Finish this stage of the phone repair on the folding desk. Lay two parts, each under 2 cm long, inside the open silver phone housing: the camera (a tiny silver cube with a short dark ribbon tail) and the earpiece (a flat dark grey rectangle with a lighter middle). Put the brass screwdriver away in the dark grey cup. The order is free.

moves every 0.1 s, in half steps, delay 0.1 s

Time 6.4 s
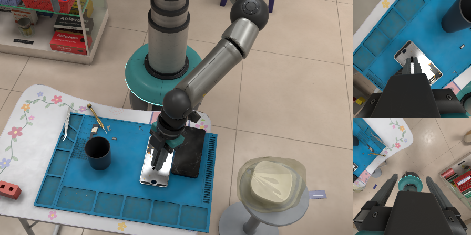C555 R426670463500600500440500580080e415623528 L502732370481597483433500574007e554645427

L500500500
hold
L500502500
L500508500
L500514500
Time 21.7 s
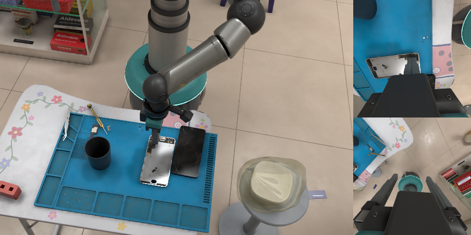C555 R426670463500600500440500580080e415623528 L502734393500600500519500598004e553646427

L500462500
L500470500
L500484500
hold
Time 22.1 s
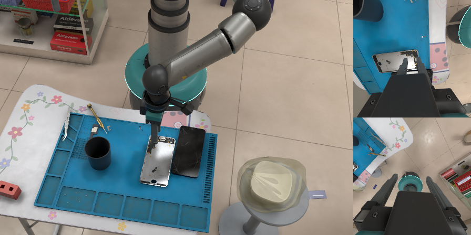C555 R426670463500600500440500580080e415623528 L502726393500600500519500598024e555642426

hold
hold
L482500509499508498500
L461498522500518494500
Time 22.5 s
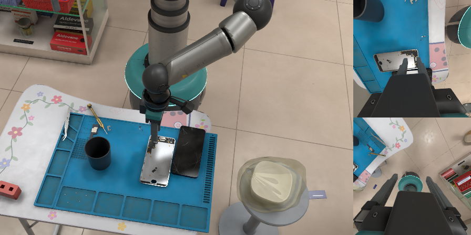C555 R426670463500600500440500580080e415623528 L501725393500600500520500598024e556642426

L439498535498530490500
L422498547496538489500
L410498554493542488500
L405496553493544488500
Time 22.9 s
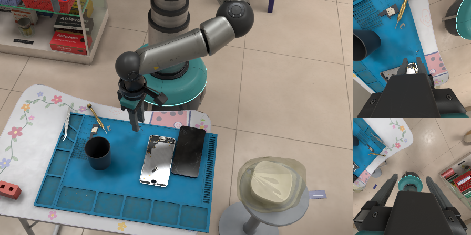C555 R426670463500600500440500580080e415623528 L487725401507600497542500591024e546647425

L403496554493546488500
L405498553491546489500
L410502549489542489500
L418504544490538491500
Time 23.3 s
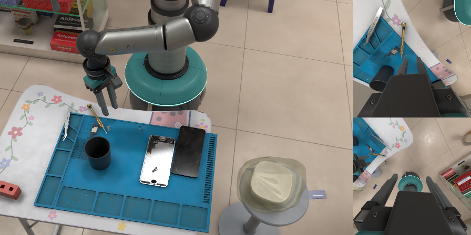C555 R426670463500600500440500580080e415623528 L466724412513598487570500571024e526653427

L439514531491534495500
L460524518494528496500
L478530509497516497500
L489530504
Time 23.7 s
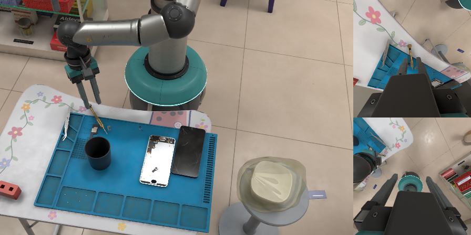C555 R426670463500600500440500580080e415623528 L454728418514597478585499553024e512655432

L498522501
L500510500
L500504500
hold
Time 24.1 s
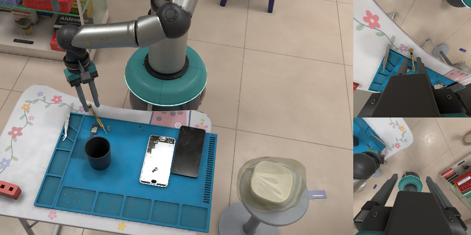C555 R426670463500600500440500580080e415623528 L453732418514597478585500552024e510657434

hold
L500500500500500500497
L500504500500498500508
L498508501500498500497
L499510503500498500500
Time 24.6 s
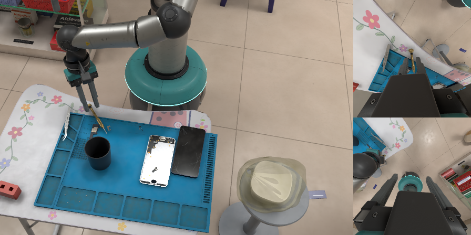C555 R426670463500600500440500580080e415623528 L453732418514597478585500553022e510657434

L499510503500498500500
L499508503500498500497
L500508500
L500508500
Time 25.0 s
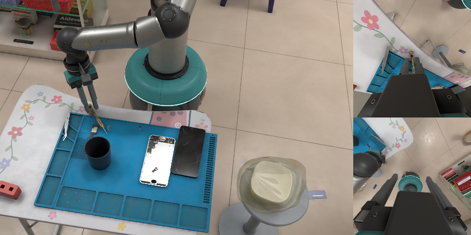C555 R426670463500600500440500580080e415623528 L453734419514597478584500554015e509658435

L500510500
L500508500
hold
L500502500
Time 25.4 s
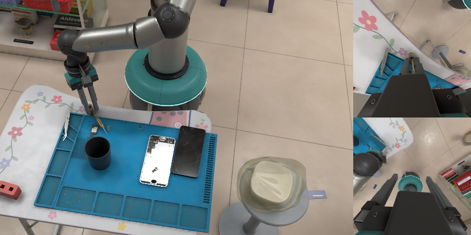C555 R426670463500600500440500580080e415623528 L453736419514597478584500554015e509659435

L500500500500500500497
L500500500500500500508
L500500500500500500497
hold
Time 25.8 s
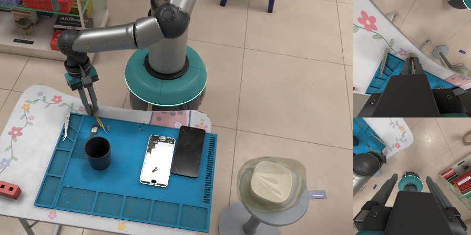C555 R426670463500600500440500580080e415623528 L453737419514597478584500554013e509659435

L500500500500500500497
hold
hold
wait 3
L500476500500500500497e504484488
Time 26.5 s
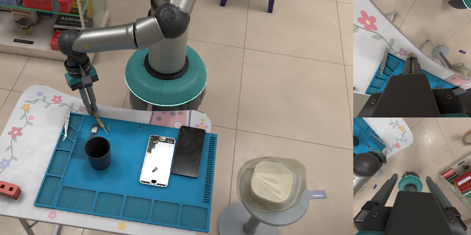C555 R426670463500600500440500580080e415623528 L453737419514597478584500554006e509659435

L499448498
L500418496
L501398493503498503504
L501394476520484513500
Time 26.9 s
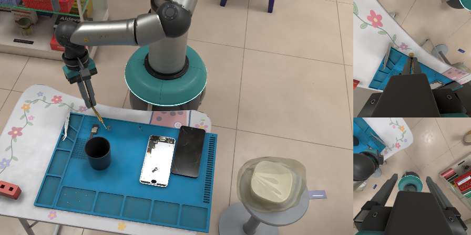C555 R426670463500600500440500580080e415623528 L453726419514597478584500554006e511654432

L501406459539468527500
L499424434551456542500
L497436413554452554500
L496440398548452560500
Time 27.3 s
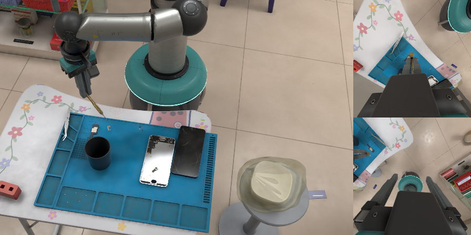C555 R426670463500600500440500580080e415623528 L453706410496600504571500570006e520646425

L496442394539454560500
L496452405531460554500
L496466422523466547500
L497486450513474533500
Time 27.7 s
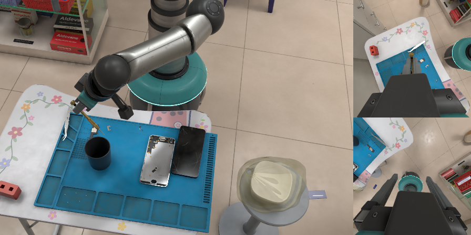C555 R426670463500600500440500580080e415623529 L452694388450583524544500590006e528644423

L497502477508484520500
L499506492
L499502498501498502500
L498500501
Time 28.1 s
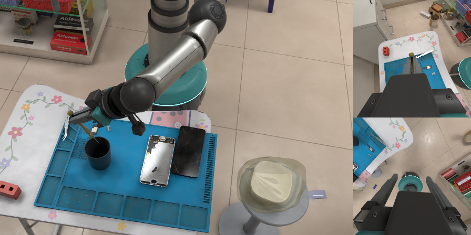C555 R426670463500600500440500580080e415623528 L452692381433571523532500595006e529646424

hold
L500504500
L504524499
L509548496
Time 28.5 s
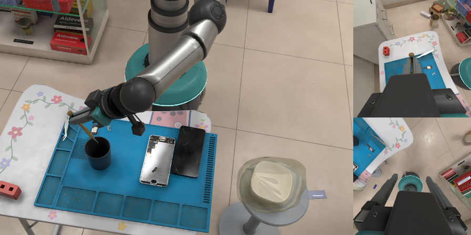C555 R426670463500600500440500580080e415623528 L452692381433571522531500595006e530646424

L512568493
L514574492
L510562494
L509546494
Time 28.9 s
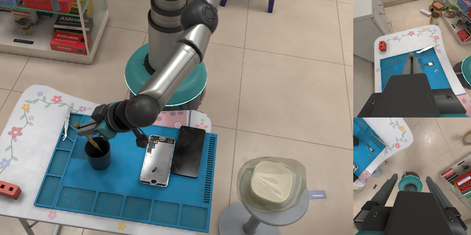C555 R426670463500600500440500580080e415623528 L454706380433571523531499595006e524649426

L508536499e441478504
L504520500
L501506502e483490500
hold
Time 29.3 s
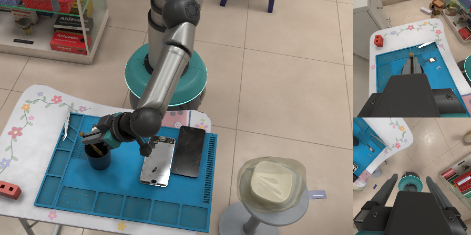C555 R426670463500600500440500580080e415623528 L456713380433571522531500595006e514646427

hold
hold
L500500500500500500515
hold
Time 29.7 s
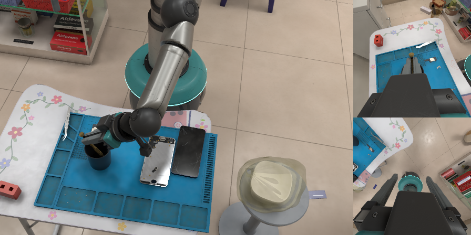C555 R426670463500600500440500580080e415623528 L456713380433571522531500595006e514646427

hold
hold
L505494496e524510497
L513480495
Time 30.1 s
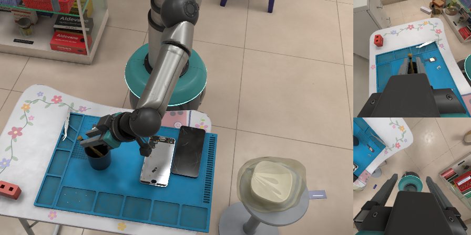C555 R426670463500600500440500580080e415623528 L456713380433571522531500595021e514646427

L522468495
L530442490
L535422486
L536414488
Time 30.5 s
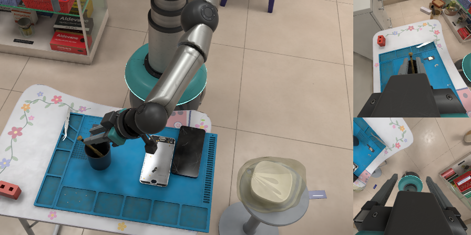C555 R426670463500600500440500580080e415623528 L460706378433571522531500595021e527648425

L529418492
L519436494
L512456497
L506478498
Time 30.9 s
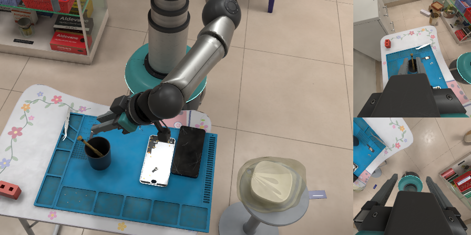C555 R426670463500600500440500580080e415623528 L467689376433571522531500595021e538643423

hold
hold
hold
hold
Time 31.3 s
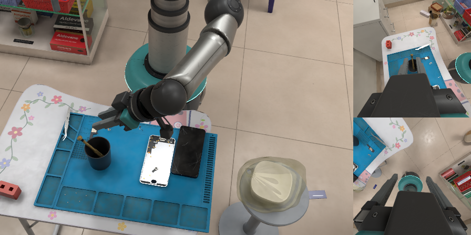C555 R426670463500600500440500580080e415623528 L467686376433571522531500595021e539642422

hold
hold
hold
hold
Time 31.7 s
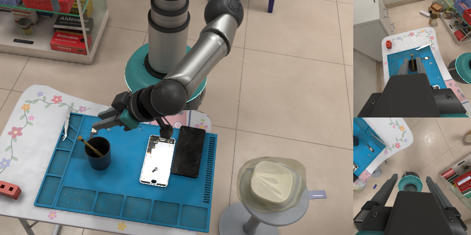C555 R426670463500600500440500580080e415623528 L467686376433571522531500595021e539642422

hold
hold
hold
hold
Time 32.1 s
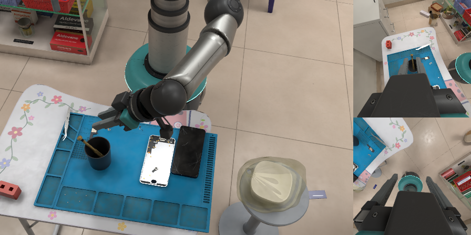C555 R426670463500600500440500580080e415623528 L467686376433571522531500595021e539642422

done
